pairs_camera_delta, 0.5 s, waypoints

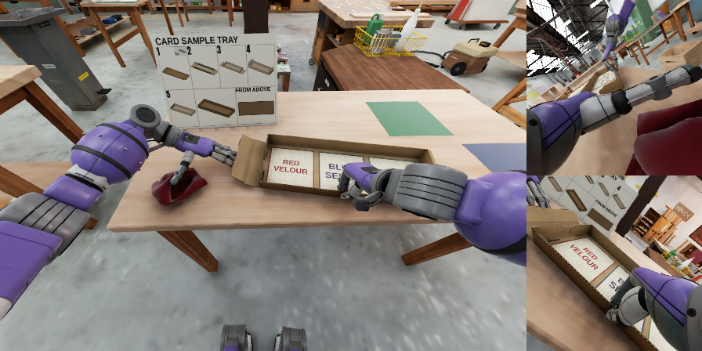R 217 47 475, 0 56 83, -6 -83 56, 0, tips 16 40 124, 20 53 125, 5 50 124, -12 47 121. L -158 -21 570, 26 61 75, -96 12 24, 96, tips 122 -2 33, 24 -127 113, 7 -132 119, -15 -128 112. Base. Camera 1274, 0 -62 -78

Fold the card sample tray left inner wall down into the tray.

R: position x=+0 y=+4 z=+3 rotation rx=-1.4 ry=+0.1 rz=+0.1 thumb thumb_x=-1 thumb_y=+29 thumb_z=-14 index index_x=-1 index_y=-23 index_z=-12 middle middle_x=+0 middle_y=-3 middle_z=-1 ring ring_x=+0 ring_y=-3 ring_z=-1 | L: position x=+22 y=-19 z=-26 rotation rx=+0.1 ry=+0.0 rz=+0.1 thumb thumb_x=+0 thumb_y=+1 thumb_z=-2 index index_x=+0 index_y=+1 index_z=-1 middle middle_x=-8 middle_y=-3 middle_z=-5 ring ring_x=+0 ring_y=+0 ring_z=+0 | base forward=+0 left=+0 turn_left=+0.0
